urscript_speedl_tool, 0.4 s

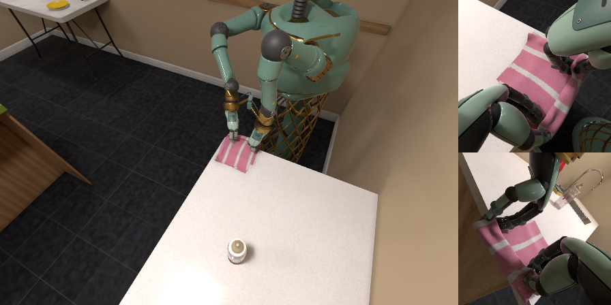R 18 687 563, 0 100 0, -4 0 -100, 0, tips 13 36 102, 18 47 105, 3 46 104. L 109 684 530, 21 86 47, 46 -50 73, 20, tips 13 -23 105, 17 -55 105, 4 -56 106. Camera 714, 0 82 57, 100 0 0

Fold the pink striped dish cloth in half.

speedl(in_tool([0.000, 0.000, 0.000, 0.00, 0.00, 0.00]), a=5) # right
rq_move(255) # right
set_thumb([0.000, 0.000, 0.000]) # right
set_index([0.000, 0.000, 0.000]) # right
set_middle([0.000, 0.000, 0.000]) # right
speedl(in_tool([0.010, -0.029, -0.074, 0.33, -0.08, 0.16]), a=5) # left
rq_move(129) # left
set_thumb([0.000, 0.013, 0.000]) # left
set_index([0.000, -0.014, 0.001]) # left
set_middle([0.000, -0.014, 0.000]) # left
